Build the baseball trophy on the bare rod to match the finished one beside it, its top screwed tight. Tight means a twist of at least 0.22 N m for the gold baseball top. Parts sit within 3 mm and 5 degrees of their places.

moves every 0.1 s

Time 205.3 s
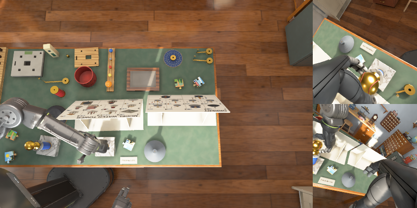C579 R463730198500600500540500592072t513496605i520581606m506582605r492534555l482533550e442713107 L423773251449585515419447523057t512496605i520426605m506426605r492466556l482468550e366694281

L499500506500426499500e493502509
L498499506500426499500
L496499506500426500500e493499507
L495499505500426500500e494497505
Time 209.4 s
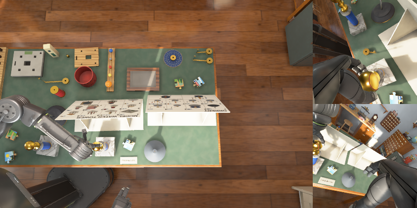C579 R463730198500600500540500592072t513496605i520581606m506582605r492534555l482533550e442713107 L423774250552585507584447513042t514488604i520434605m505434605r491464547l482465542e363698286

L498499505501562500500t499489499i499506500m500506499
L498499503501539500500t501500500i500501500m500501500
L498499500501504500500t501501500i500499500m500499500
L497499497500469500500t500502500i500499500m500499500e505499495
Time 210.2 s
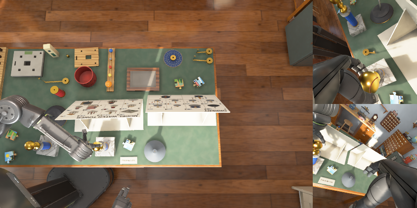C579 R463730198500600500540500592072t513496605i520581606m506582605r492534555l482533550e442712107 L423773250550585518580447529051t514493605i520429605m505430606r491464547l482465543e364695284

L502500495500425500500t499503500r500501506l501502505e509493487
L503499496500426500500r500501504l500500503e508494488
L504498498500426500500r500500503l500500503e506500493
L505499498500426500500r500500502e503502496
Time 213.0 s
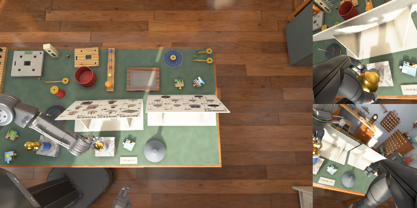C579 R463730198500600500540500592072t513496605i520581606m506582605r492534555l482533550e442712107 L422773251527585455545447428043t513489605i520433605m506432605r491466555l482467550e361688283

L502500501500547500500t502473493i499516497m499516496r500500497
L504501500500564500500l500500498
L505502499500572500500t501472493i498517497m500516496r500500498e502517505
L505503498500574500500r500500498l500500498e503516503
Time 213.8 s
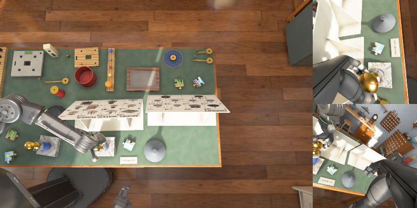C579 R463729198500600500540500592072t513496605i520581606m506582605r492534555l482533550e442712107 L423774251456585470431447451041t512489605i520436605m505435605r492467550l482466545e363698286

L501502493500573500500e507516497
L500502494499563500500m500513496r500499498l500499498e506513497
L499502495499551500500
L498502496499542499500
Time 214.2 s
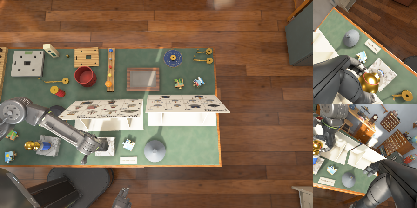C579 R463730198500600500540500592072t513496605i520581606m506582605r492534555l482533550e442713107 L424774250448585509416447513041t512490604i520437605m504436605r492466548l482465543e365702285

L498502497500538499500
L497502497500537500500i499511498m501511497r500499499
L497502497500537500500
L497502497499537500500e502506499
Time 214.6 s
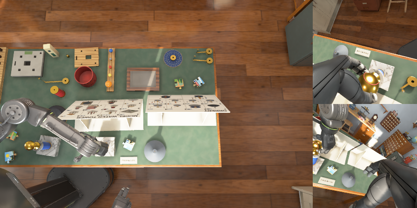C579 R463730198500600500540500592072t513496605i520581606m506582605r492534555l482533550e442713107 L424774250457585531430447548041t512491604i520437605m505437605r492465547l482465543e365705285

L497502498499537500500
L497501498499537500500
L496501498500537500500
L496502498500537500500
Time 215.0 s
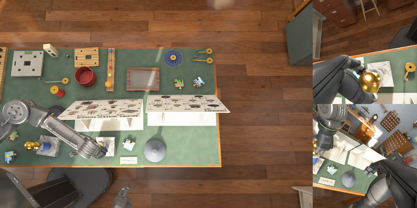C579 R463730198500600500540500592072t513496605i520581606m506582605r492534555l482533550e442712107 L423774250473585546457447573041t513490605i520437605m506436605r492465547l482465542e366706285

L496502499500537500500e500502500
L496501499499537500500e502494497
L496501499499537500500e502493497
L496501499500537500500e500496499
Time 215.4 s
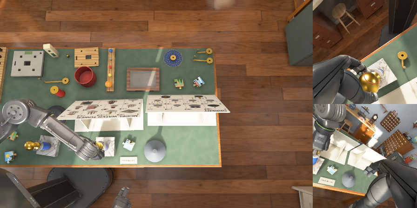C579 R463730198500600500540500592072t513496605i520581606m506582605r492534555l482533550e442713107 L423774250495585553491447585041t514490605i520437605m506436605r492465547l482465542e366705284

L495501500500537500500e500499500
L495502500500537501500e500492498
L495502500500537501500e499492499
L496502501500537501500t498469492r500499500e499496500
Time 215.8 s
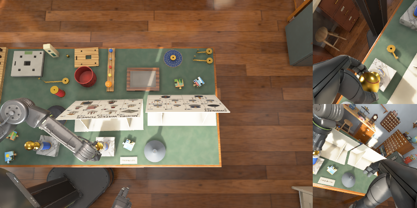C579 R463729198500600500540500592072t513496605i520581606m506582605r492534555l482533550e442713107 L423774250518585550528447580041t515490605i520437605m506437605r492465547l482465542e365703284

L496502501500537501500e499500501
L496502501500537501500e498493500
L496502502500537500500t495469492e498492500
L496502502500537501500e498496501
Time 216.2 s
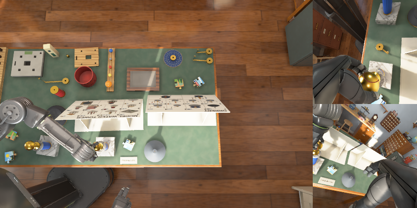C579 R463729198500600500540500592072t513496605i520581606m506582605r492534555l482533550e442712107 L423774250537585538559447561041t517490604i520436605m505437605r492464547l482465542e365701285

L497502502500536501500e497501503
L497502502500530501500e499500501
L498502502500522501500t492469492i499513498e500496499
L498502501500517501500e501492497
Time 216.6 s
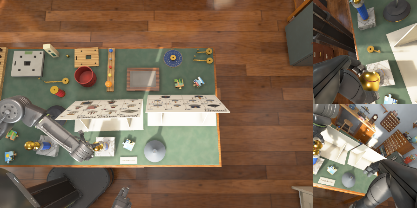C579 R463729198500600500540500592072t513496605i520581606m506582605r492534555l482533550e442713107 L422774250548585522576447537041t517490604i520436605m505437605r492464547l482465542e363700285

L499500500500498500500e501500499
Lt490469492e501505500
hold
L499500499
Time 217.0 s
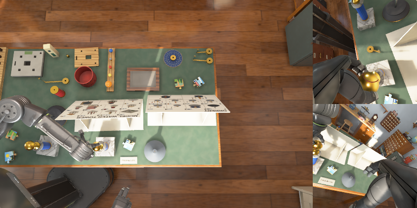C579 R463730198500600500540500592072t513496605i520581606m506582605r492534555l482533550e442713107 L422774250548585523576447539041t515489604i520435605m505436605r492464547l482465542e363700286

hold
Lt496476495i500511498m501510497
L499499499501497500500t497491499i500504499m500504499
L499498499501492500500t500501500i499500500m499500500
L499498499500492500500t499501500i499499500m500499500
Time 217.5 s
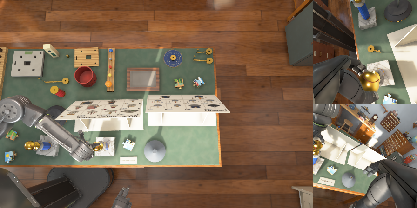C579 R463730198500600500540500592072t513496605i520581606m506582605r492534555l482533550e442713107 L422774250547585525574447541043t516490605i520434605m505434605r492464547l482465542e363700285

L499498499500494500500t499502500i500499500m500499500
L498498499500498500500t499502500i500498500m500498500
L498496500t499505500i500496500m500496500r500500501l500500501
L498493500500501499500t499508500i500489500m500490500r500500503l500501503
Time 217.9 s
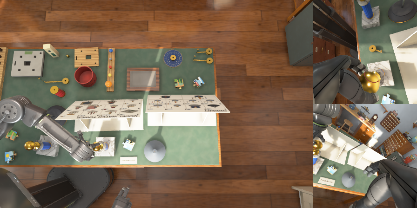C579 R463730198500600500540500592072t513496605i520581606m506582605r492534555l482533550e442713107 L422773250545585527572447545049t515493605i520431605m505432606r492464547l481465543e363699285

L498488500501500498500t499511500i500486500m500486500r500501503l501503503
L498480500501500496500t499512500i500487500m500486500r500502505l500501503
L497471500501500494500t499508500r500501503l501502503
L495464499501500493500r500500503e488477503
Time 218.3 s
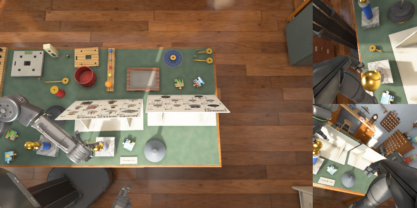C579 R463730198500600500540500592072t513496605i520581606m506582605r492534555l482533550e442713107 L422767250549583528570444544079t513506605i520415606m505416606r492466552l482467547e361696286

L493460499502500493500r500500502l501501502e486468500
L488461498502500493500e483462498
L483464496502500493500r500500502l500500501e480465499
L477471495501500494500e478472502
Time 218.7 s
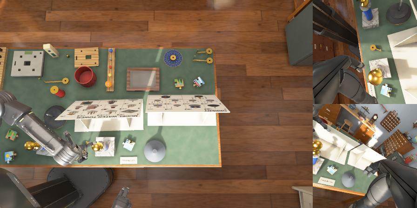C579 R463730198500600500540500592072t513496605i520581606m506582605r492534555l482533550e442713107 L420754249556578530565437543080t513507604i520415606m505415606r492466554l482468549e355684286

L474478495501500494500r500500501
L475485495501500495500l500499501
L478491496501500496500
L485495497
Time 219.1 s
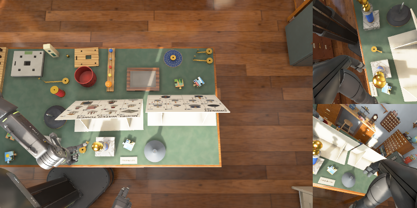C579 R463730198500600500540500592072t513496605i520581606m506582605r492534555l482533550e442713107 L412748247561573531561432542080t513507604i520415606m505415606r492466555l482467550e348678288

L492497498500500499500
hold
hold
L498500500
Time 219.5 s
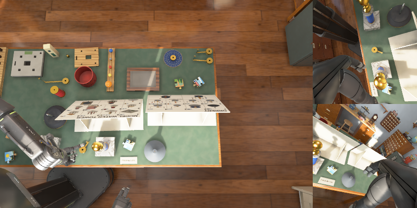C579 R463730198500600500540500592072t513496605i520581606m506582605r492534555l482533550e442713107 L410747247562573531560432542080t513507604i520415606m505415606r492466555l482467550e347677288

hold
hold
hold
L498500500
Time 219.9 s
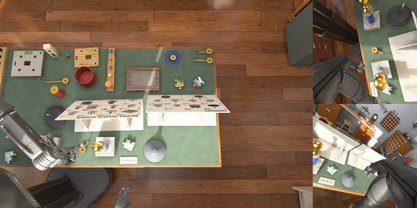C579 R463730198500600500540500592072t513496605i520581606m506582605r492534555l482533550e442713107 L410747247561573531560432542080t513507604i520415606m505415606r492466555l482467550e347677289

hold
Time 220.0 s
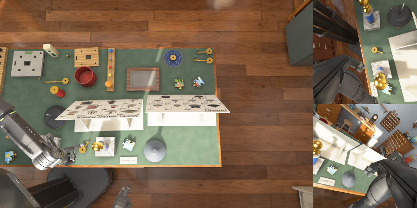C579 R463730198500600500540500592072t513496605i520581606m506582605r492534555l482533550e442713107 L410747247561573531560432542080t513507604i520415606m505415606r492466555l482467550e347677289

hold
hold
hold
hold
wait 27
done
